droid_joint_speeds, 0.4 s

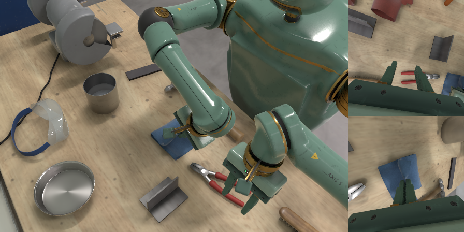R joints 121 -2 -104 88 -126 138 34, 450 -32 54, -1 -52 -85, -2 -85 52, 3. L joints 102 48 -63 115 138 -137 -62, 504 219 130, 26 -1 -96, 4 -100 2, 45. Torso joints 225. Camera 779 351 747, -39 -50 -78, -78 62 0

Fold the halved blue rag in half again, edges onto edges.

[-0.13, -0.17, -0.04, -0.18, -0.03, -0.07, 0.05, 0.95, 0.00, 0.00, 0.00, 0.00, 0.00, 0.00, 0.00, 0.59, 0.000]
